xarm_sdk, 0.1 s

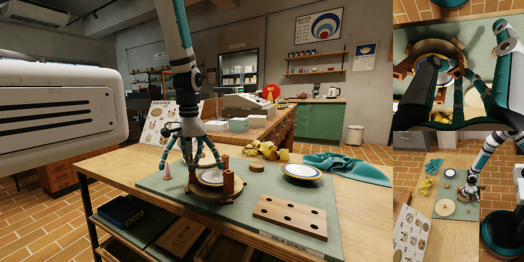R 480 40 100, 0 0 -100, 86 50 0, 19, tips 0 -19 147, 89 -29 145, 9 13 146, -11 14 145, -89 -29 145. Base. Camera 40 -279 325, 81 54 -22, 55 -84 -4
arm.set_servo_cartesian([480.0, 40.0, 99.6, 179.8, 0.0, 120.2])
arm.set_gripper_position(102)
arm.move_thumb(0.0, -19.1, 146.7)
arm.move_index(88.8, -28.7, 144.9)
arm.move_middle(9.3, 12.9, 145.9)
arm.move_ring(-10.7, 13.9, 145.4)
arm.move_little(-88.8, -28.8, 144.7)
base.move(0.0, 0.0, 0.0)

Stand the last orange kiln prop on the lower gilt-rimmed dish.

arm.set_servo_cartesian([480.2, 40.2, 96.8, 179.8, 0.0, 120.2])
arm.set_gripper_position(22)
arm.move_thumb(0.0, -3.3, 137.9)
arm.move_index(88.9, -28.7, 144.8)
arm.move_middle(5.3, -3.0, 136.9)
arm.move_ring(-10.4, 5.9, 142.2)
arm.move_little(-89.0, -28.8, 144.6)
base.move(-0.1, 0.0, 0.0)
